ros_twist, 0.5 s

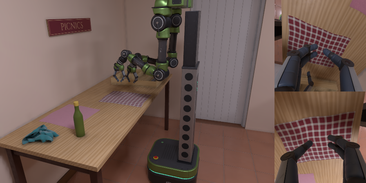R 426 -13 149, 1 -1 -100, -100 10 -1, 40, tips 0 -29 145, 12 28 147, -12 28 147. L 463 176 212, 0 -1 -100, 98 21 0, 13, tips 0 16 145, 12 -15 146, -12 -14 146. Base. Camera -292 1739 726, 33 -88 -34, -94 -34 -3

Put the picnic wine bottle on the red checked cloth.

right_twist: {linear: {x: 0.000, y: 0.000, z: 0.000}, angular: {x: 0.00, y: 0.00, z: 0.00}}
right_gripper: {position: 0.040}
right_thumb: {thumb_x: 0.000, thumb_y: 0.000, thumb_z: 0.000}
right_index: {index_x: 0.000, index_y: 0.000, index_z: 0.000}
right_middle: {middle_x: 0.000, middle_y: 0.000, middle_z: 0.000}
left_twist: {linear: {x: 0.001, y: 0.000, z: 0.000}, angular: {x: 0.00, y: 0.00, z: 0.00}}
left_gripper: {position: 0.014}
left_thumb: {thumb_x: 0.000, thumb_y: 0.000, thumb_z: 0.000}
left_index: {index_x: 0.000, index_y: 0.000, index_z: 0.000}
left_middle: {middle_x: 0.000, middle_y: 0.000, middle_z: 0.000}
cmd_vel: {linear: {x: 0.027, y: 0.144}, angular: {z: 0.000}}
